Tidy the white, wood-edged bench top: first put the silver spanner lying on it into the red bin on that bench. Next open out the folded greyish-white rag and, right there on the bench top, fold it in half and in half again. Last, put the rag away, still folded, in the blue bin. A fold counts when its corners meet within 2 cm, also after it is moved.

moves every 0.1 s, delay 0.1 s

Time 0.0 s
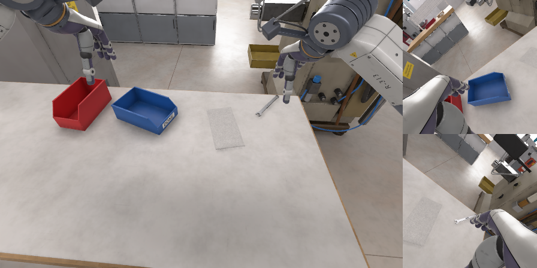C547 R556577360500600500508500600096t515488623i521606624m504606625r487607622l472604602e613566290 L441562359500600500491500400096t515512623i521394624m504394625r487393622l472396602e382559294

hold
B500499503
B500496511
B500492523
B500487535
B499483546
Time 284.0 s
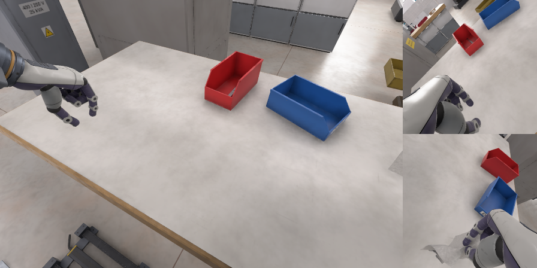C547 R628580308513598485431520570000t509541622i519552624m507545562r490543556l478542551e642553224 L437575328500600500437500423013t515473624i515433626m506456574r490459566l478461559e363550257

hold
hold
hold
hold
hold
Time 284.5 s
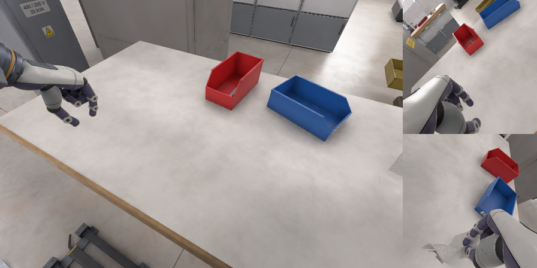C547 R628580308513598485431520570000t509541622i519552624m507545562r490543556l478542551e642553224 L437575328500600500437500423013t515473624i515433626m506456574r490459566l478461559e363550257

hold
hold
hold
hold
hold
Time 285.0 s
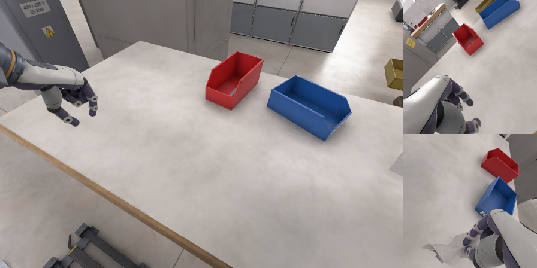C547 R628580308513598485431520570000t509541622i519552624m507545562r490543556l478542551e642553224 L437575328500600500437500423013t515473624i515433626m506456574r490459566l478461559e363550257

hold
hold
hold
hold
R499499504500502500500
R499497508500505500500
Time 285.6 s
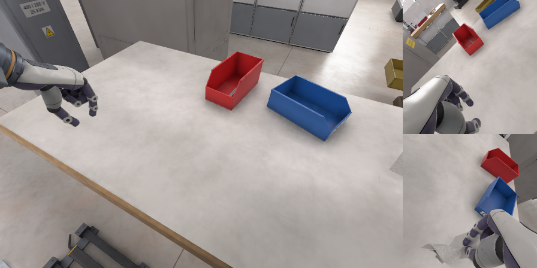C547 R628580308513598485432520570000t509541622i519552624m507545562r490543556l478542551e642553224 L437575328500600500437500423013t515473624i515433626m506456574r490459566l478461559e363550257

R497496515501509500500
R496494521501512499500
R495492526501516499500
R494491529502518499500
R494491531502519500500
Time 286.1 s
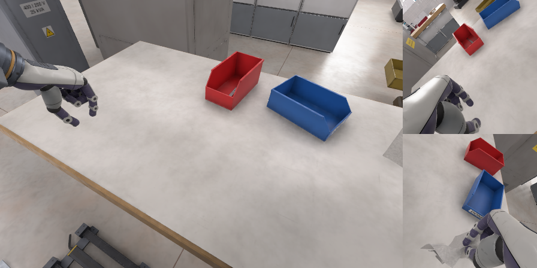C547 R626577318511598484448520583000t509541622i519552624m507545562r490543556l478542551e642553230 L437575328500600500437500423013t515473624i515433626m506456574r490459566l478461559e363550257

R494491532502519500500
R494491532502519499500
R494491532502519499500
R492492533502519499500
R490495534502519499500
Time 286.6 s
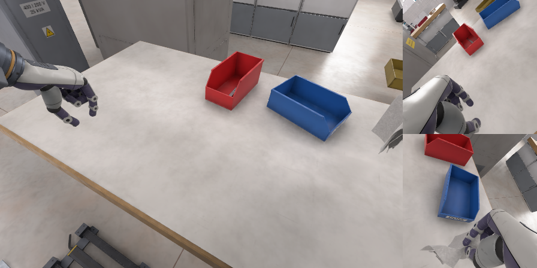C547 R623572335506599484480517596000t509541622i519552624m507545562r490543556l478542551e641552244 L437575328500600500437500423013t515473624i515433626m506456574r490459566l478461559e363550257

R487498535502519499500e490493532
R486500536502519499500e488492533
R484501538502519499500
R483502539502519499500
R484503536501517499500
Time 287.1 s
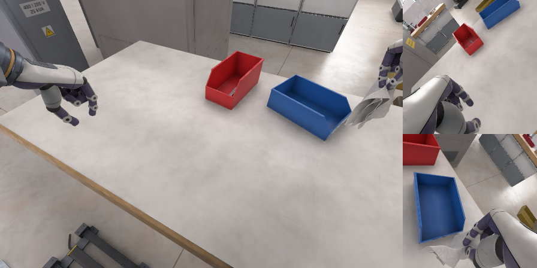C547 R616571354502599485514514598000t509541622i519552624m507545562r490543556l478542551e635548261 L437574328500600500437500423013t515473624i515433626m506456574r490459566l478461559e363550257

R487503529501514499500
R490502521501511500500
R494501514501507500500
R497500507
R499500502
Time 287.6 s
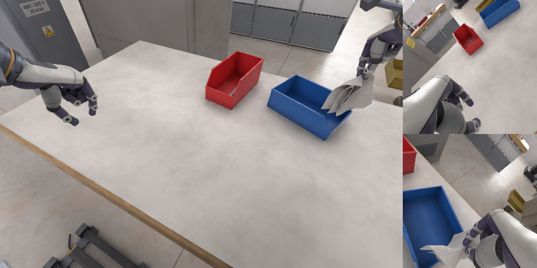C547 R611572367500599486534513593000t509541622i519552624m507545562r490543556l478542551e627547275 L437574328500600500437500423013t515473624i515433626m506456574r490459566l478461559e363550257

hold
hold
hold
hold
R500500500500501500500
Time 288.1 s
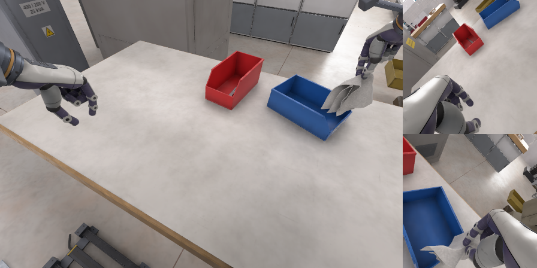C547 R610572367500599487534513593000t509541622i519552624m507545562r490543556l478542551e627547275 L437574328500600500437500423013t515473624i515433626m506456574r490459566l478461559e363550257

hold
hold
hold
hold
hold
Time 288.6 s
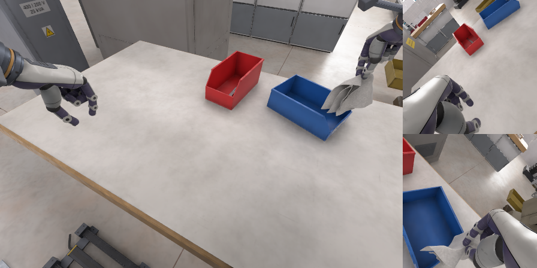C547 R610572367500599487534513593000t509541622i519552624m507545562r490543556l478542551e627547275 L437574328500600500437500423013t515473624i515433626m506456574r490459566l478461559e363550257

hold
hold
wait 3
R499505501
R498512503
R496521505
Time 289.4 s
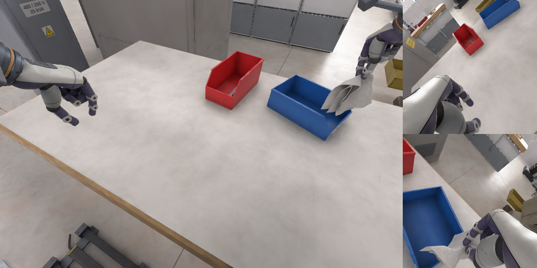C547 R610573367500599487534513593000t509541622i519552624m507545562r490543556l478542551e627547275 L437574328500600500437500423013t515473624i515433626m506456574r490459566l478461559e363550257

R495527506500500499500
R494531507498500497500
R494531507496500496500e493505510
R492528509494500495500
R491525511493500494500
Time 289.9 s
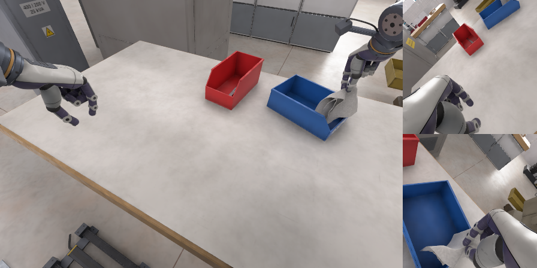C547 R608587370503599484535514593000t509541622i519552624m507545562r490543556l478542551e625552278 L437574328500600500437500423013t515473624i515433626m506456574r490459566l478461559e363550257

R488520514491500492500
R486516517489500491500
R484512519490500492500
R483511519492500493500
R484510518495500495500
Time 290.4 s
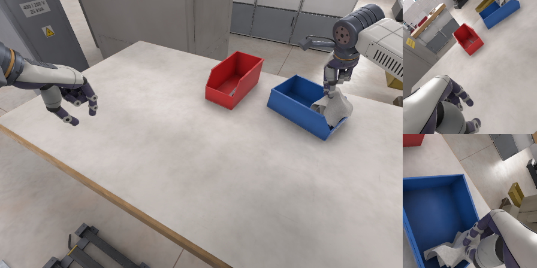C547 R602597377515593468537525589000t509541622i519552624m507545562r490543556l478542551e612552292 L437574328500600500437500423013t515473624i515433626m506456574r490459566l478461559e363550257

R484510517497500496500
R486511517
R486512517501500500500
R488513515502500502500
R488514514504500503500
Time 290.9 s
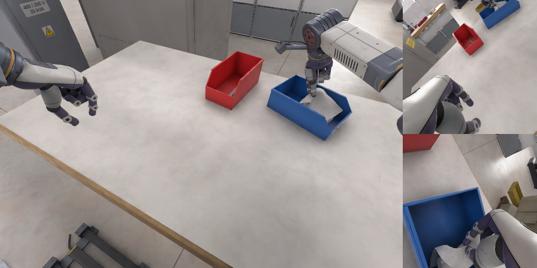C547 R595602386520591463539528588000t509541622i519552624m507545562r490543556l478542551e597554302 L437574328500600500437500423013t515473624i515433626m506456574r490459566l478461559e363550257

R490514512505500504500
R491513511505500504500
R493513509506500504500
R494513507507500505500
R496512505507500506500
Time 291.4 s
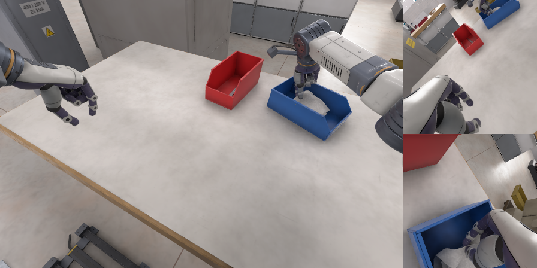C547 R589609393514594470537523590000t509541622i519552624m507545562r490543556l478542551e593558304 L437574328500600500437500423013t515473624i515433626m506456574r490459566l478461559e363550257

R497511503506500505500
R499508502505500504500e509504496
R499505502503500503500e506499496
Re502500499
R499501500
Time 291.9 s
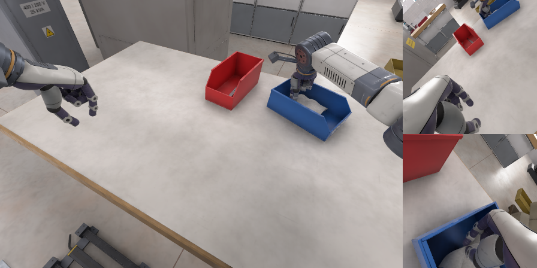C547 R587615395507598479536517592000t509541622i519552624m507545562r490543556l478542551e597561302 L437575328500600500437500423013t515473624i515433626m506456574r490459566l478461559e363550257

hold
hold
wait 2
R500500501502500501500
R499499501504500503500
R499498502506500505500
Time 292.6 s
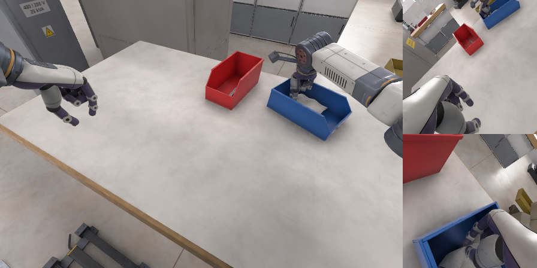C547 R587615395506598480536517592000t509541622i519552624m507545562r490543556l478542551e598561302 L437574328500600500437500423013t515473624i515433626m506456574r490459566l478461559e363550257

R498497503507499507500
R498496504509499508500
R498496505510500508500
R498497504510500508500
R497498504510500509500
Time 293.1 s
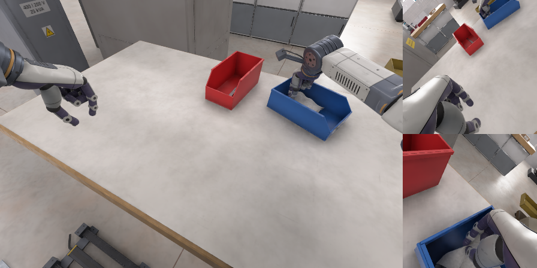C547 R586613397494600494534508594000t509541622i519552624m507545562r490543556l478542551e605564297 L437574328500600500437500423013t515473624i515433626m506456574r490459566l478461559e363550257

R497499504509500509500
R498500504508500508500
R499499504507500505500
R498500503505500504500
hold
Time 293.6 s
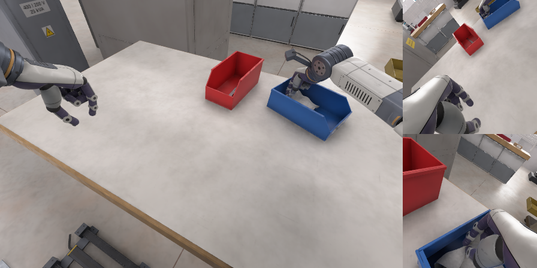C547 R584612400481598509533498594000t509541622i519552624m507545562r490543556l478542551e610567292 L437574328500600500437500423013t515473624i515433626m506456574r490459566l478461559e363550257

R500500500
hold
hold
R500497499499500499500
R500493498498500498500
R500487497496500496500
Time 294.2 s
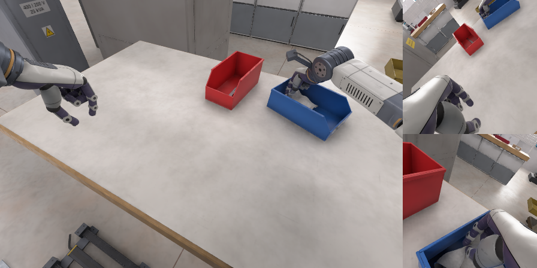C547 R584612400479597511533497594000t509541622i519552624m507545562r490543556l478542551e611568292 L437574328500600500437500423013t515473624i515433626m506456574r490459566l478461559e363550257

R500482495495500495500
R502477493494500495500e498482504
R504474492494500495500e499480503
R506472491494500495500
R507470489494500495500
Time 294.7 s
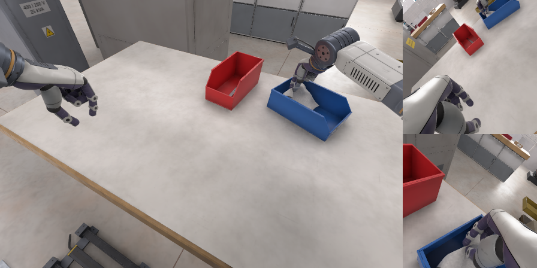C547 R585602397487599502533502594000t509541622i519552624m507545562r490543556l478542551e610561294 L437575328500600500437500423013t515473624i515433626m506456574r490459566l478461559e363550257

R509469489494500495500
R511469488494500495500
R513471484495500496500
R517473480496500497500
R522475475497500497500
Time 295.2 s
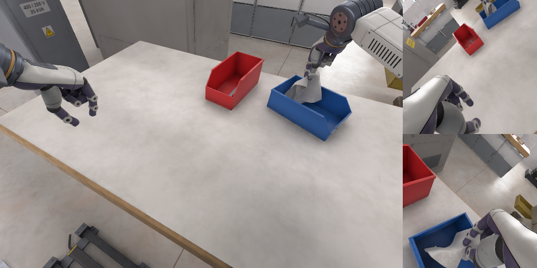C547 R590587390496600492534509594000t509541622i519552624m507545562r490543556l478542551e611552293 L437575328500600500437500423013t515473624i515433626m506456574r490459566l478461559e363550257

R524477472497500498500e520488481
R526480470497500498500e521489479
R527484468497500498500
R528490467497500498500
R529496466497500498500
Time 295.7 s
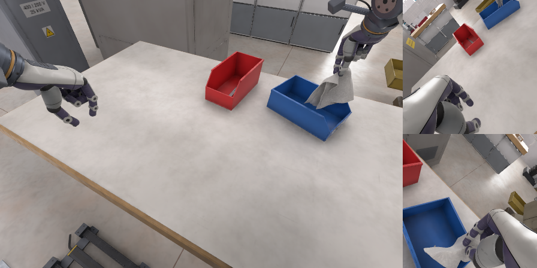C547 R603576375500599487534512593000t509541622i519552624m507545562r490543556l478542551e621547283 L437575328500600500437500423013t515473624i515433626m506456574r490459566l478461559e363550257

R529499466497500497500
R530501466496500497500
R529502467496500497500
R526505469496500497500
R520511476495500496500
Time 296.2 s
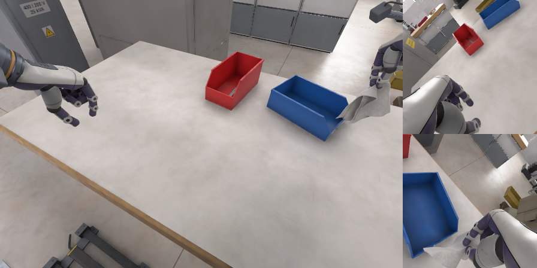C547 R618575357505598482535515592000t509541622i519552624m507545562r490543556l478542551e632549268 L437575328500600500437500423013t515473624i515433626m506456574r490459566l478461559e363550257

R514518484493500495500
R506524494492500494500e499500502
R499526502491500493500
R492523509492500493500
R488519514492500493500
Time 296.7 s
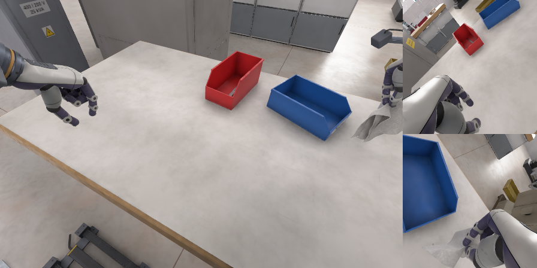C547 R624584349514594470537523590000t509541622i519552624m507545562r490543556l478542551e634549264 L437574328500600500437500423013t515473624i515433626m506456574r490459566l478461559e363550257

R485514517493500494500
R483512520493500494500
R482511521494500494500
R482511521494500495500
R483511519496500496500
